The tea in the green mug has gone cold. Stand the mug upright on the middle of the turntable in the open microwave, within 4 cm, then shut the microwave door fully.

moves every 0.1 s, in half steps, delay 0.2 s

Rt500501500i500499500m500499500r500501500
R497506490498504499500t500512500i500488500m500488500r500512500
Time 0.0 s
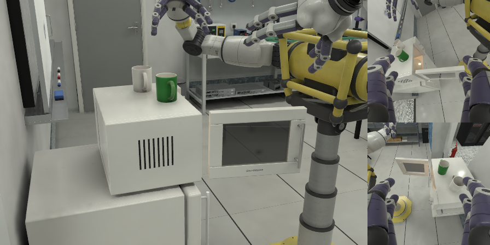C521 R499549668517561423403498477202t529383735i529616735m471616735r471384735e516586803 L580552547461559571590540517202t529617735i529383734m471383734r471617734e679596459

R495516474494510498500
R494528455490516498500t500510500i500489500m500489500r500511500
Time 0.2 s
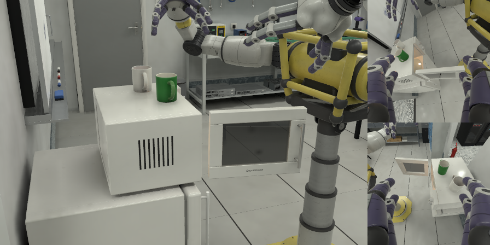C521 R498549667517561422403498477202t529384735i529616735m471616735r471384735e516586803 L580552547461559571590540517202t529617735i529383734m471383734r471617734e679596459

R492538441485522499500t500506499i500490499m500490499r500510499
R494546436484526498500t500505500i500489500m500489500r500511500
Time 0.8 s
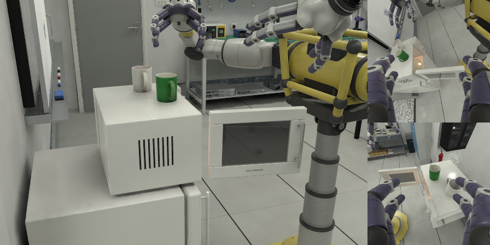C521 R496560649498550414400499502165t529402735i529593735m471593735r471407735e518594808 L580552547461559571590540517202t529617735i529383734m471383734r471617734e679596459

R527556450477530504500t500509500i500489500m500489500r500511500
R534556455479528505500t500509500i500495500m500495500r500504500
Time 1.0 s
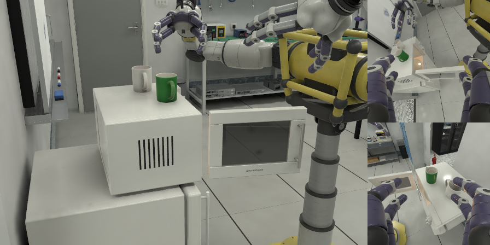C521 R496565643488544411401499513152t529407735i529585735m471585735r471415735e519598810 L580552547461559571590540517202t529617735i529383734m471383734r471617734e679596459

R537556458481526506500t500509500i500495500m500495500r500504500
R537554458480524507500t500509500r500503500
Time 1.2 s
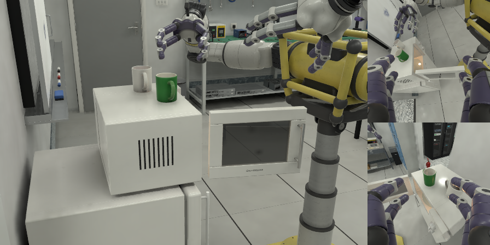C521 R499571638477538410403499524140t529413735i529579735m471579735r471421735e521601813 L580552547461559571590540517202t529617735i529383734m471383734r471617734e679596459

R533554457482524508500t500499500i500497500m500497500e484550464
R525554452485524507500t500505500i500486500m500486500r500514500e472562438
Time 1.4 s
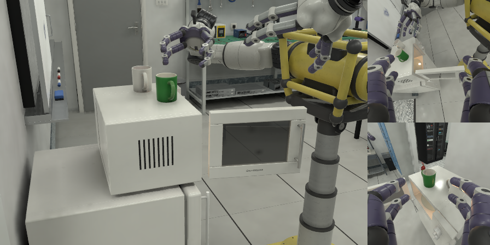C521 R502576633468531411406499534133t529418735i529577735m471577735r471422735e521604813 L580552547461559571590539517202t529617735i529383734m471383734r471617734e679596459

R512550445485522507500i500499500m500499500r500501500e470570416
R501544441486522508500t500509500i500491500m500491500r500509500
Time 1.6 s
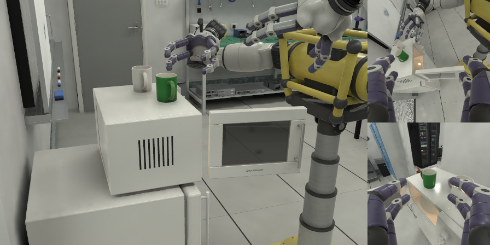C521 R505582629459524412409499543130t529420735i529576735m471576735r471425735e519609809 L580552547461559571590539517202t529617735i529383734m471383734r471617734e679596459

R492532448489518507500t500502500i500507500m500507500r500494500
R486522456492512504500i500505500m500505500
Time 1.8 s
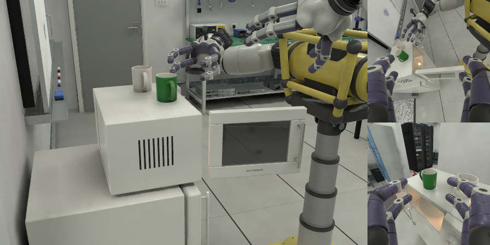C521 R505586623451519415413500549120t529424735i529570735m471570735r471430735e516616801 L580552547461559571590539517202t529617735i529383734m471383734r471617734e679596459

R489512477
hold
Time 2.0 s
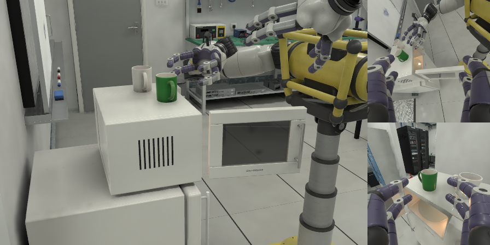C521 R504589618446515417416500555119t529426735i529571735m471571735r471430735e514624791 L580552547461559571590539517202t529617735i529383734m471383734r471617734e679596459

hold
hold
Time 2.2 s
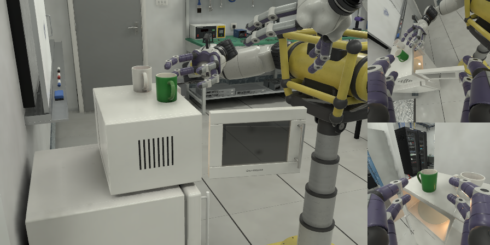C521 R503590616445514418417500556124t529425735i529575735m471575735r471426735e513627786 L580552547461559571590539517202t529617735i529383734m471383734r471617734e679596459

hold
R487506482499500502500t500505500i500490500m500490500r500505500
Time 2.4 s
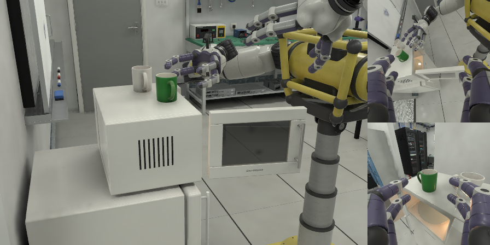C521 R503590616445514418417500556124t529425735i529575735m471575735r471426735e513627787 L580552547461559571590540517202t529617735i529383734m471383734r471617734e679596459

R474512462497500503500e497522475
R460520442495500502500t500505500i500495500m500495500e496528460
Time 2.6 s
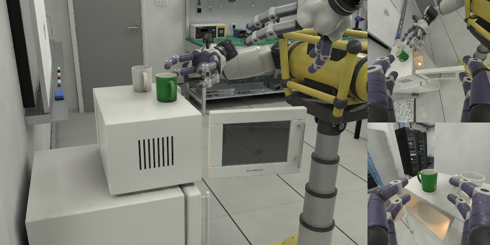C521 R503590616445514418417500556124t529425735i529575735m471575735r471426735e513627786 L580552547461559571590540517202t529617735i529383734m471383734r471617734e679596459

R456522436494500504500t500504500i500497500m500497500r500505500e496532454
R459518440t500504500r500505500e496528454
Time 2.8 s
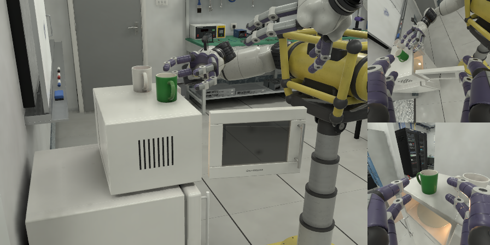C521 R499592611445512418417500556112t529429735i529567735m471567735r471429735e512629784 L580552547461559571590539517202t529617735i529383734m471383734r471617734e679596459

R461514445497500503500t500502500i500496500m500496500r500503500e495522456
R468508456t500508499i500486499m500486499r500512499e497514463
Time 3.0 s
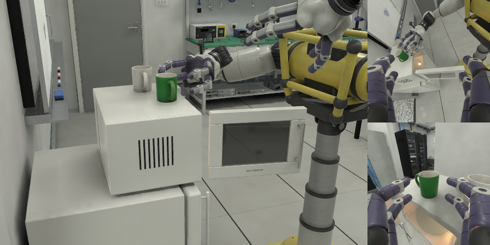C521 R495594604445511417417500556110t529432735i529567735m471567735r471431735e512631779 L580552547461559571590539517202t529617735i529383734m471383734r471617734e679596459

R477506466t500504499i500495499m500495499r500505499e497512473
R483502477t500501500i500503500m500503500r500499500e498506478
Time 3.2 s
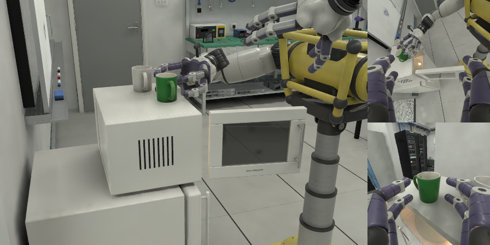C521 R490595598445510417417500556106t529433735i529565735m471565735r471434735e511633774 L580552547461559571590539517202t529617735i529383734m471383734r471617734e679596459

R486502482r500495500e498502482
Re499500491
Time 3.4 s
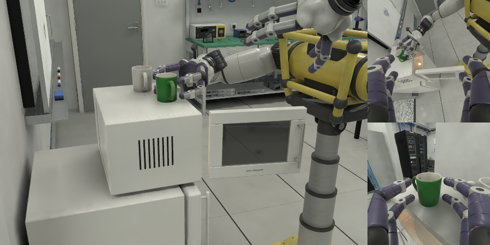C521 R488595595445509417417500556094t529438734i529558734m471558734r471440734e511634771 L580552547461559571590539517202t529617735i529383734m471383734r471617734e679596459

R499500497t500499500m500502500
hold
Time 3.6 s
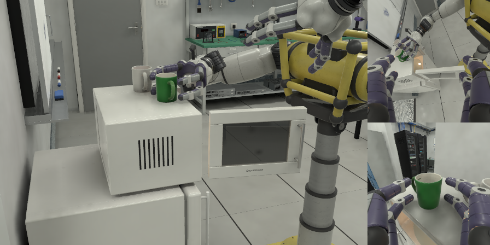C521 R487595593444509417417499556103t529436734i529564735m471564735r471436734e510634769 L580552547461559571590539517202t529617735i529383734m471383734r471617734e679596459

R501500498
Rt500505500i500495500m500495500r500505500
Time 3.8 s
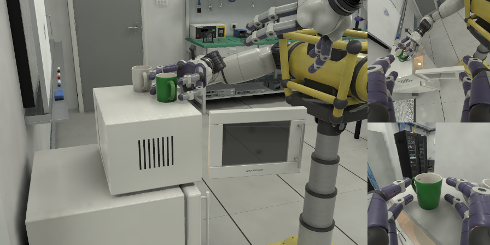C521 R487596593445509417417499556104t529435735i529565735m471565735r471435734e510634768 L580552547461559571590540517202t529617735i529383734m471383734r471617734e679596459

hold
Rt500505500i500495500m500495500
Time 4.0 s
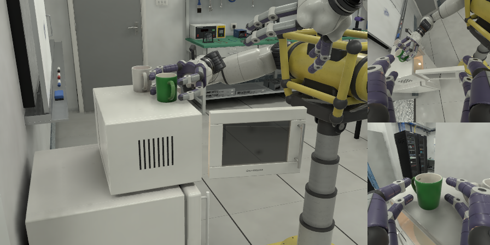C521 R487596593445509417417500556104t529435734i529565735m471565735r471435734e510635768 L580552547461559571590540517202t529617735i529383734m471383734r471617734e679596459

Rt500505500i500495500m500495500r500505500
Rt500505500i500495500m500495500r500505500
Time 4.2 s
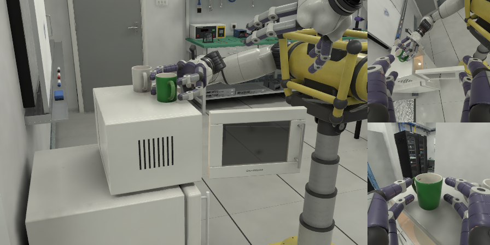C521 R487595593445509417417500556096t529439735i529561735m471561735r471439734e510635768 L580552547461559571590540517202t529617735i529383734m471383734r471617734e679596459

Rt500505500i500495500m500495500r500505500
Rt500505500i500495500m500495500r500505500
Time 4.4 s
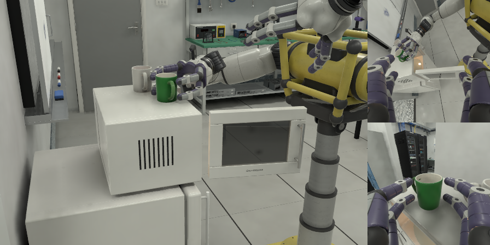C521 R487595593445509417417500556092t529442735i529559735m471559735r471441734e510635768 L580552547461559571590540517202t529617735i529383734m471383734r471617734e679596459

Rt500505500i500495500m500495500r500505500
Rt500505500i500495500m500495500r500505500
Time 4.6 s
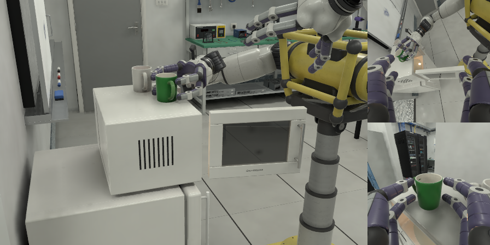C521 R487595593445509417417500556086t529445735i529556735m471556735r471444734e510635768 L580552547461559571590540517202t529617735i529383734m471383734r471617734e679596459

Rt500505500i500495500m500495500r500505500
Rt500505500i500495500m500495500r500505500
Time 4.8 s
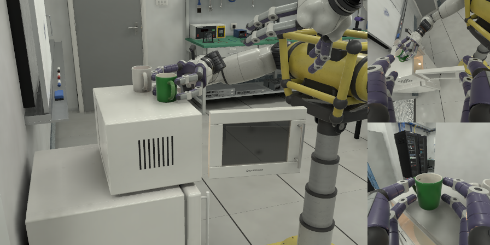C521 R487595593445509417417500556081t529447735i529554735m471554735r471446734e510635768 L580552547461559571590540517202t529617735i529383734m471383734r471617734e679596459

Rt500500499i500495500m500495500r500505500
Rt500499500i500500499m500499500r500505500
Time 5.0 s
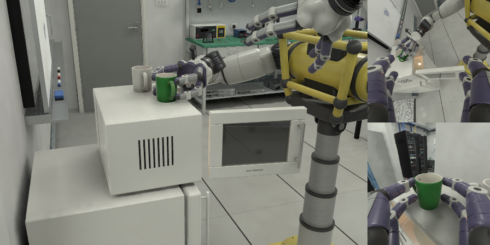C521 R487595593445509417417500556075t529450735i529551735m471551735r471449734e510635768 L580552547461559571590540517202t529617735i529383734m471383734r471617734e679596459

Rt500504499i500495499m500495499
Rt500514498i500483497m500484497r500515497
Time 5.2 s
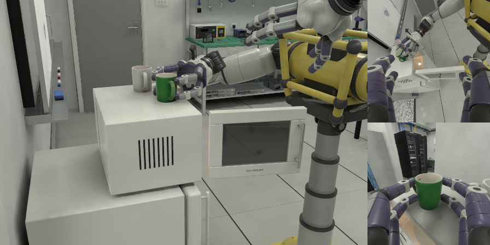C521 R487595593445509417417499556075t529450734i529550735m471550735r471451734e510635768 L580552547461559571590540517202t529617735i529383734m471383734r471617734e679596459

Rt500521495i500472493m500472493r500526493
Rt500523494i500468491m500469491r500530491
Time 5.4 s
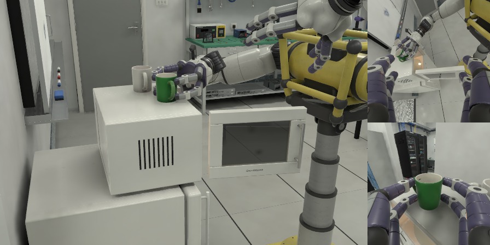C521 R487595593445509417417500556074t529450734i529550735m471549735r471452735e510635768 L580552547461559571590540517202t529617735i529383734m471383734r471617734e679596459

R500494500
R504486501498502499500i500469492r500529492
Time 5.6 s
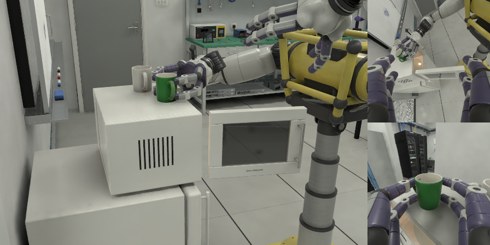C521 R487595593445509417417499556071t529452734i529549734m471548735r471453734e510635768 L580552547461559571590540517202t529617735i529383734m471383734r471617734e679596459

R511474500498504499500
R522466498500506500500e490482470
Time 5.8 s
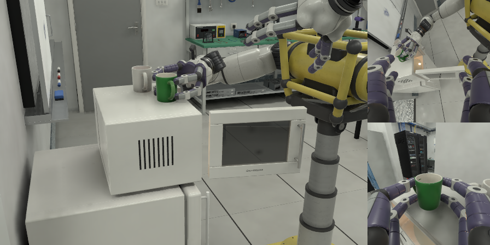C521 R487595593444509417417500556071t529452734i529549734m471547734r471453734e510635768 L580552547461559571590540517202t529617735i529383734m471383734r471617734e679596459

R543464495502512501500e487482444
R565470492500518500500e488488412
